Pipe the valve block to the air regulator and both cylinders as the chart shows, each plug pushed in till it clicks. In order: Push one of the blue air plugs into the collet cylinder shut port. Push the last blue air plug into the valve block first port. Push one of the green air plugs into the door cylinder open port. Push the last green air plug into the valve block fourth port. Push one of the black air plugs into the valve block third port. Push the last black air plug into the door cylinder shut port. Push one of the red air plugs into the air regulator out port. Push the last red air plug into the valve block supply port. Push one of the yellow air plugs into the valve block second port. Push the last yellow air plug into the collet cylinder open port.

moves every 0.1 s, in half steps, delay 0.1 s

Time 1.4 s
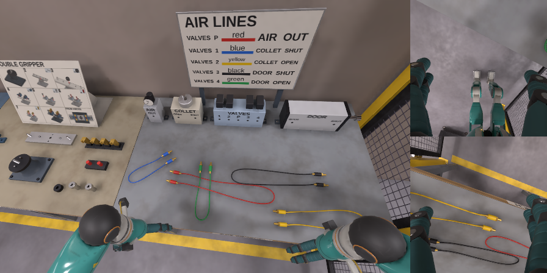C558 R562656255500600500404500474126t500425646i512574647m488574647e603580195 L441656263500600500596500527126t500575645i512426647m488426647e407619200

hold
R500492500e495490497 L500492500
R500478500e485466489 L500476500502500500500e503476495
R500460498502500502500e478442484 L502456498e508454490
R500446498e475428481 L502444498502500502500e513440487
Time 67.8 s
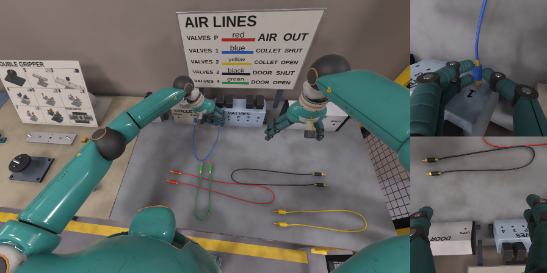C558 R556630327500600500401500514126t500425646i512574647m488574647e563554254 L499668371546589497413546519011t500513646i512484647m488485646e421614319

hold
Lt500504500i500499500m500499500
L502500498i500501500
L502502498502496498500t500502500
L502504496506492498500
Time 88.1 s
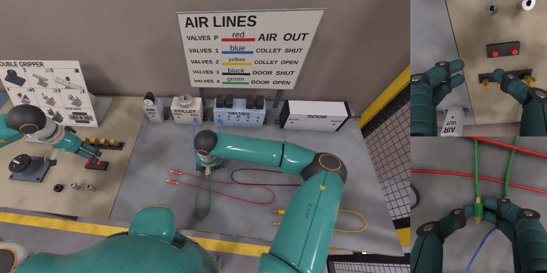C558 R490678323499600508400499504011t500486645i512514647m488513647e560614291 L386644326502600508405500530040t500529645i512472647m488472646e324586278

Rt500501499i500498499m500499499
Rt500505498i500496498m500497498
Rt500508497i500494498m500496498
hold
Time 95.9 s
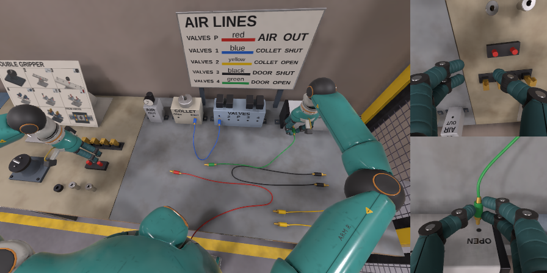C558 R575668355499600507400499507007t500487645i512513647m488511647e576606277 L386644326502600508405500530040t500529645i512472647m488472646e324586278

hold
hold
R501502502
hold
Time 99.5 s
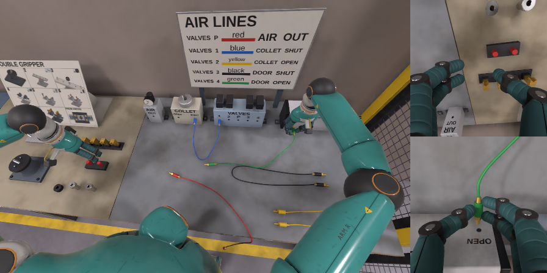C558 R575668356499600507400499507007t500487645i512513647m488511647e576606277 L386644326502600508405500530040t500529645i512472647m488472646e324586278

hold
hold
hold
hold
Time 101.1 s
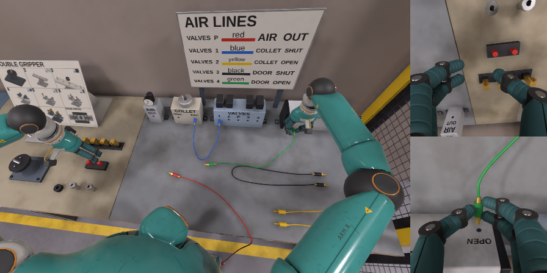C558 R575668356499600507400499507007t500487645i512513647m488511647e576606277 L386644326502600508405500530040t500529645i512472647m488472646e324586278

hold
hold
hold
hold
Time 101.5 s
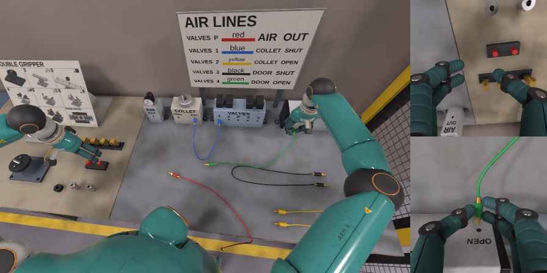C558 R575668356499600507400499507007t500487645i512513647m488511647e576606277 L386644326502600508405500530040t500529645i512472647m488472646e324586278

hold
hold
hold
hold
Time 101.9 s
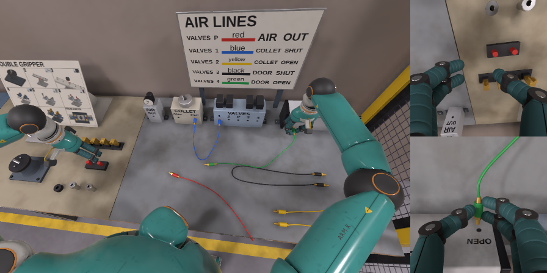C558 R575668356499600507400499507007t500487645i512513647m488511647e576606277 L386644326502600508405500530040t500529645i512472647m488472646e324586278

hold
hold
hold
hold
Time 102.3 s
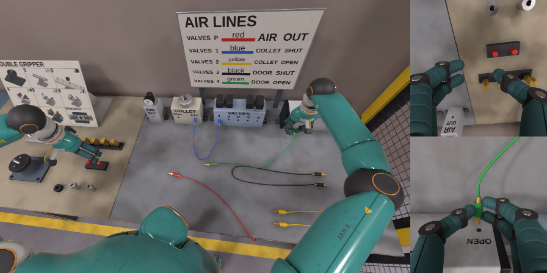C558 R575668356499600507400499507007t500487645i512513647m488511647e576606277 L386644326502600508405500530040t500529645i512472647m488472646e324586278

hold
hold
hold
hold
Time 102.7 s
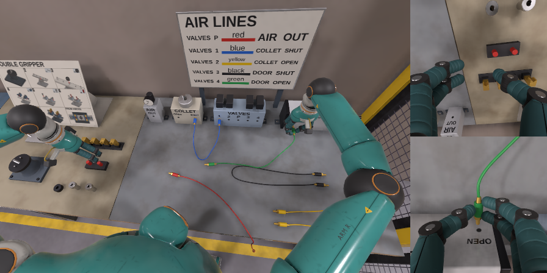C558 R575668356499600507400499507007t500487645i512513647m488511647e576606277 L386644326502600508405500530040t500529645i512472647m488472646e324586278

hold
hold
hold
hold
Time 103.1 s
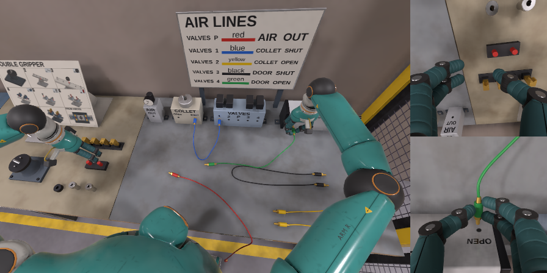C558 R575668356499600507400499507007t500487645i512513647m488511647e576606277 L386644326502600508405500530040t500529645i512472647m488472646e324586278

hold
hold
hold
hold
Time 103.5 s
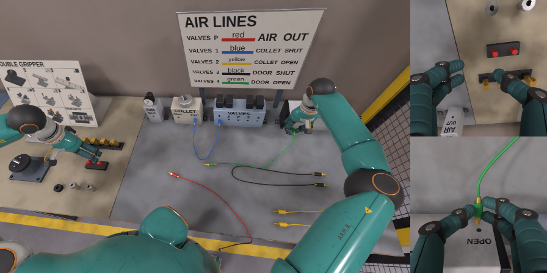C558 R575668356499600507400499507007t500487645i512513647m488511647e576606277 L386644326502600508405500530040t500529645i512472647m488472646e324586278

hold
hold
hold
hold
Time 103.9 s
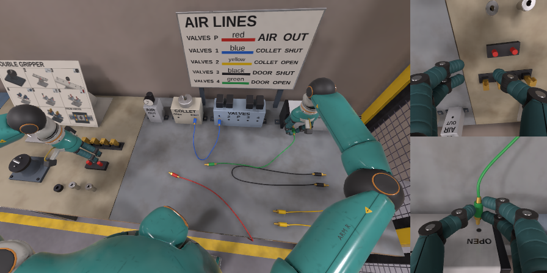C558 R575668356499600507400499507007t500487645i512513647m488511647e576606277 L386644326502600508405500530040t500529645i512472647m488472646e324586278

hold
hold
hold
hold
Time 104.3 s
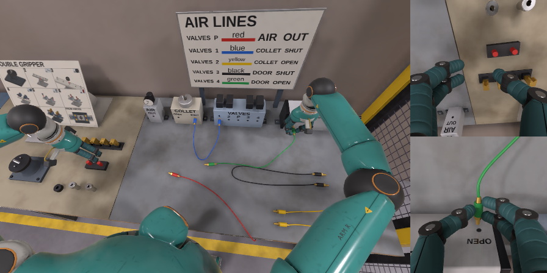C558 R575668356499600507400499507007t500487645i512513647m488511647e576606277 L386644326502600508405500530040t500529645i512472647m488472646e324586278

hold
hold
hold
hold
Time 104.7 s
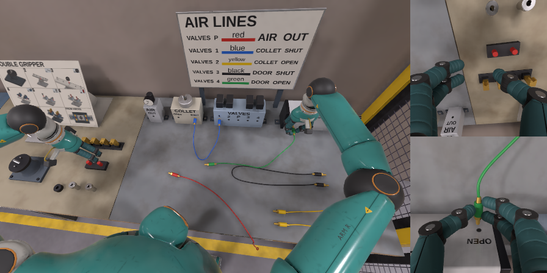C558 R575668356499600507400499507007t500487645i512513647m488511647e576606277 L386644326502600508405500530040t500529645i512472647m488472646e324586278

hold
R500498503
R499498506501498502500
R499498508503498500500
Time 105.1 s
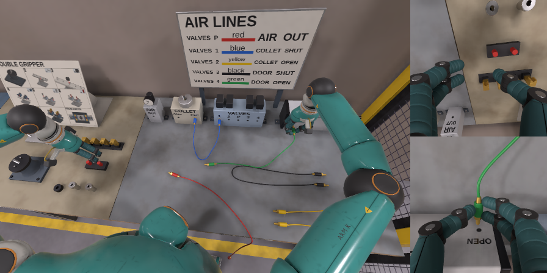C558 R575668356499600507400499507007t500487645i512513647m488511647e575606277 L386644326502600508405500530040t500529645i512472647m488472646e324586278

R500500507502498499500
R500500507
R500500507
R500498507
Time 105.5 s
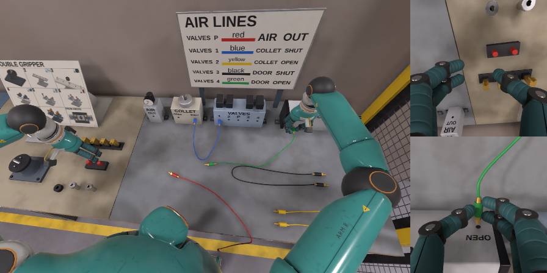C558 R575668358499600508400499505007t500487645i512513647m488511647e574606279 L386644326502600508405500530040t500529645i512472647m488472646e324586278

R499498506
R499500506
R500500507
R500500507
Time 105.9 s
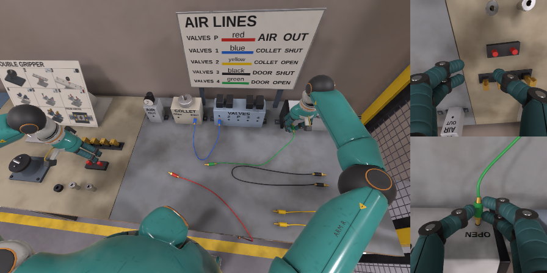C558 R575668359499600508400499505007t500487645i512513647m488511647e573606280 L386644326502600508405500530040t500529645i512472647m488472646e324586278

R502500506
R500500507
R500500507
R500500507
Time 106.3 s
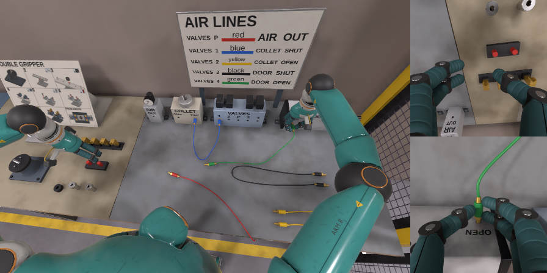C558 R575667360499600508400499505007t500487645i512513647m488511647e572607281 L386644326502600508405500530040t500529645i512472647m488472646e324586278

R500500507
hold
hold
hold
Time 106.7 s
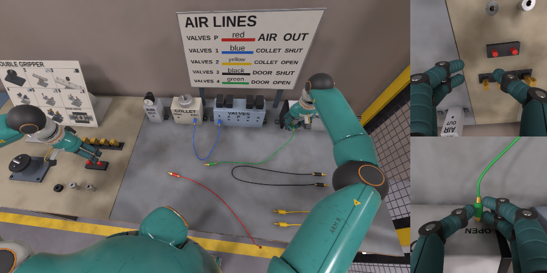C558 R575667361499600508400499506007t500487645i512513647m488511647e571607282 L386644326502600508405500530040t500529645i512472647m488472646e324586278

hold
hold
hold
hold
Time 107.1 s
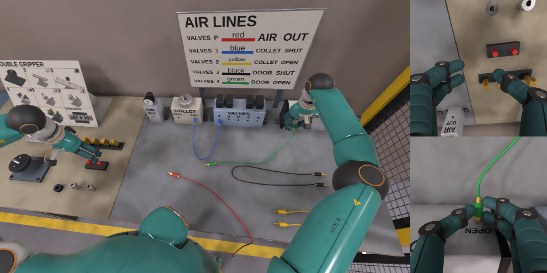C558 R575667361499600508400499506007t500487645i512513647m488511647e571607282 L386644326502600508405500530040t500529645i512472647m488472646e324586278

hold
hold
hold
hold
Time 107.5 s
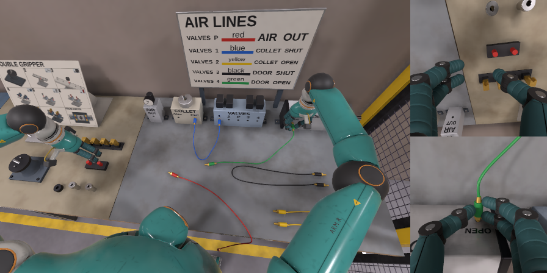C558 R575667361499600508400499506007t500487645i512513647m488511647e571607282 L386644326502600508405500530040t500529645i512472647m488472646e324586278

hold
hold
hold
hold
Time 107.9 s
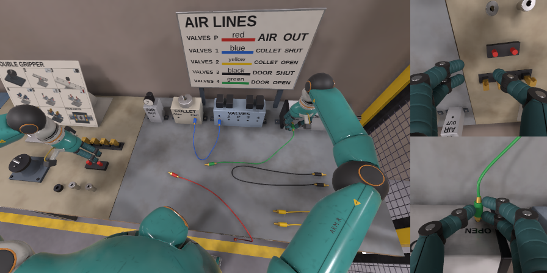C558 R575667361499600508400499506007t500487645i512513647m488511647e571607282 L386644326502600508405500530040t500529645i512472647m488472646e324586278

hold
hold
hold
hold
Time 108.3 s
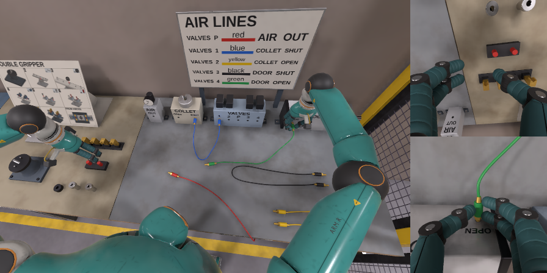C558 R575667361499600508400499506007t500487645i512513647m488511647e571607282 L386644326502600508405500530040t500529645i512472647m488472646e324586278

hold
hold
hold
hold
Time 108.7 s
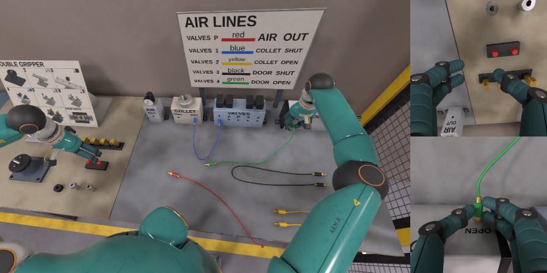C558 R575667361499600508400499506007t500487645i512513647m488511647e571607282 L386644326502600508405500530040t500529645i512472647m488472646e324586278

hold
hold
hold
hold
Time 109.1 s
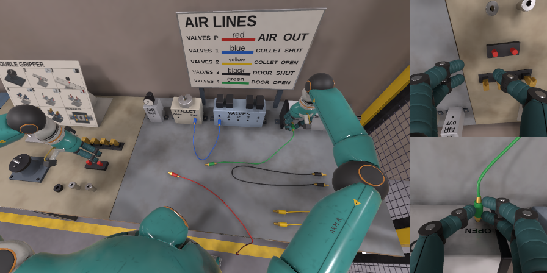C558 R575667361499600508400499506007t500487645i512513647m488511647e571607282 L386644326502600508405500530040t500529645i512472647m488472646e324586278

hold
hold
hold
hold
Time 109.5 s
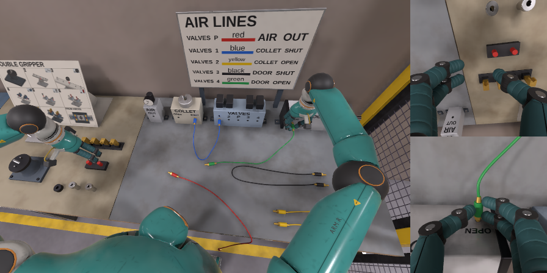C558 R575667361499600508400499506007t500487645i512513647m488511647e571607282 L386644326502600508405500530040t500529645i512472647m488472646e324586278

hold
hold
hold
hold
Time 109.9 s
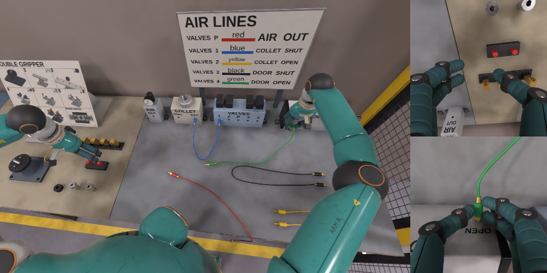C558 R575667361499600508400499506007t500487645i512513647m488511647e571607282 L386644326502600508405500530040t500529645i512472647m488472646e324586278

hold
hold
hold
hold
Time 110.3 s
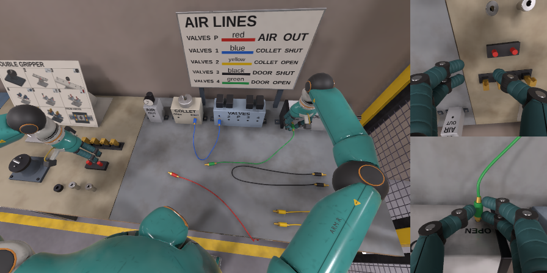C558 R575667361499600508400499506007t500487645i512513647m488511647e571607282 L386644326502600508405500530040t500529645i512472647m488472646e324586278

hold
hold
hold
hold
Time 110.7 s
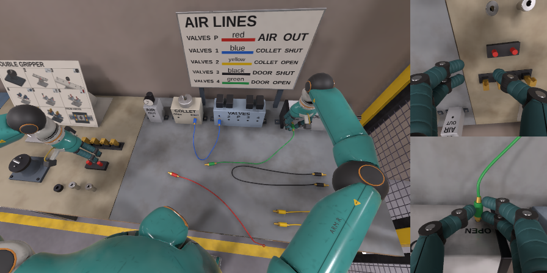C558 R575667361499600508400499506007t500487645i512513647m488511647e571607282 L386644326502600508405500530040t500529645i512472647m488472646e324586278

hold
hold
hold
hold
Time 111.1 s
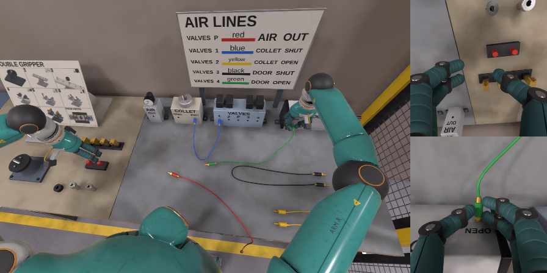C558 R575667361499600508400499506007t500487645i512513647m488511647e571607282 L386644326502600508405500530040t500529645i512472647m488472646e324586278

hold
hold
hold
hold
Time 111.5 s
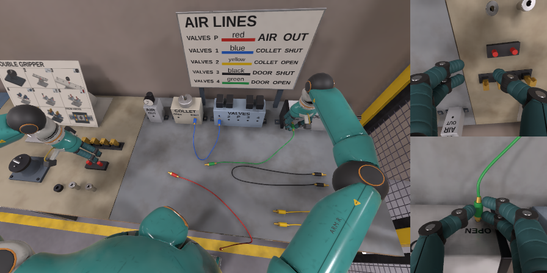C558 R575667361499600508400499506007t500487645i512513647m488511647e571607282 L386644326502600508405500530040t500529645i512472647m488472646e324586278

hold
hold
hold
hold
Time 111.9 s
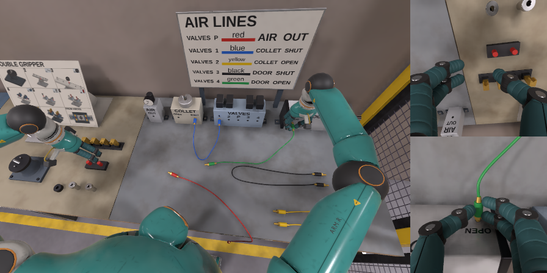C558 R575667361499600508400499506007t500487645i512513647m488511647e571607282 L386644326502600508405500530040t500529645i512472647m488472646e324586278

hold
hold
hold
hold
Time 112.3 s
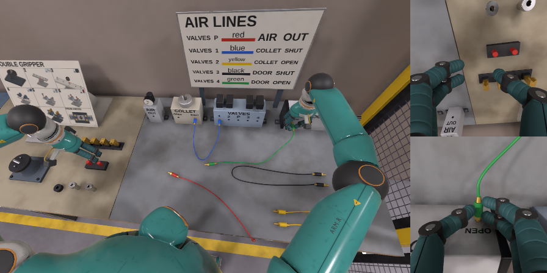C558 R575667361499600508400499506007t500487645i512513647m488511647e571607282 L386644326502600508405500530040t500529645i512472647m488472646e324586278

hold
hold
hold
hold
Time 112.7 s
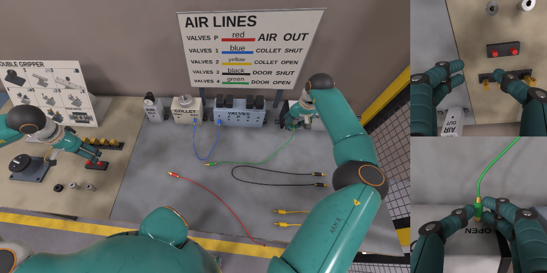C558 R575667361499600508400499506007t500487645i512513647m488511647e571607282 L386644326502600508405500530040t500529645i512472647m488472646e324586278

hold
hold
hold
hold
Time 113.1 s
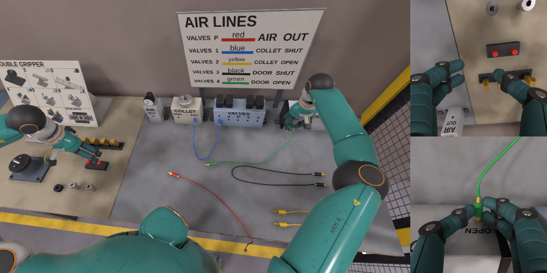C558 R575667361499600508400499506007t500487645i512513647m488511647e571607282 L386644326502600508405500530040t500529645i512472647m488472646e324586278

hold
hold
hold
hold
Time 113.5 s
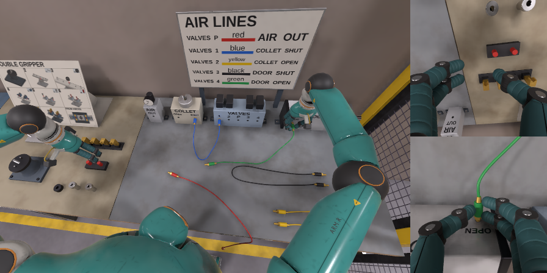C558 R575667361499600508400499506007t500487645i512513647m488511647e571607282 L386644326502600508405500530040t500529645i512472647m488472646e324586278

hold
hold
hold
hold
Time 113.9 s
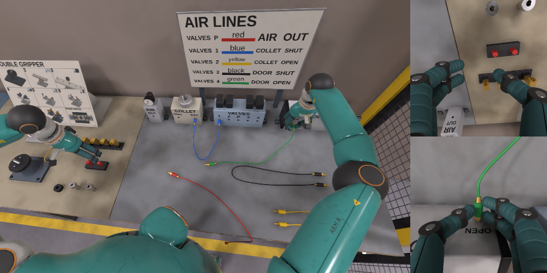C558 R575667361499600508400499506007t500487645i512513647m488511647e571607282 L386644326502600508405500530040t500529645i512472647m488472646e324586278

hold
hold
hold
hold
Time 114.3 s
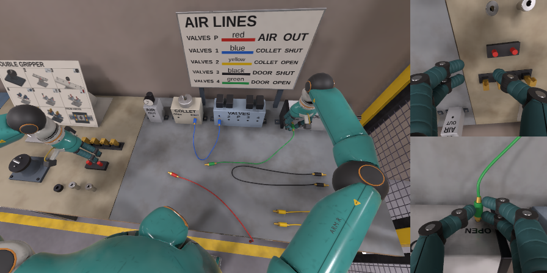C558 R575667361499600508400499506007t500487645i512513647m488511647e571607282 L386644326502600508405500530040t500529645i512472647m488472646e324586278

hold
hold
hold
hold
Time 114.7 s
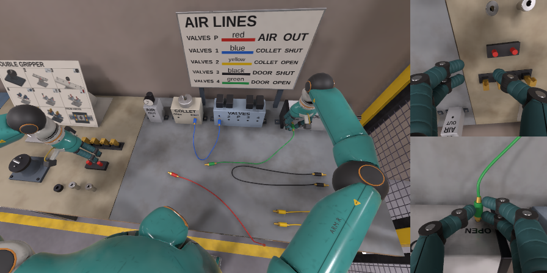C558 R575667361499600508400499506007t500487645i512513647m488511647e571607282 L386644326502600508405500530040t500529645i512472647m488472646e324586278

hold
hold
hold
Rt500508497i500492497m500494498
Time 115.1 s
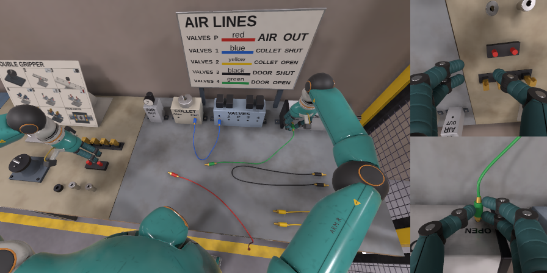C558 R575667361499600508400499506007t500487645i512513647m488511647e571607282 L386644326502600508405500530040t500529645i512472647m488472646e324586278

R500500500t500509496m500493497
Rt500503499i500497499m500498499
Rt500499500i500501500m500501500
Rt500497500i500503500m500503500
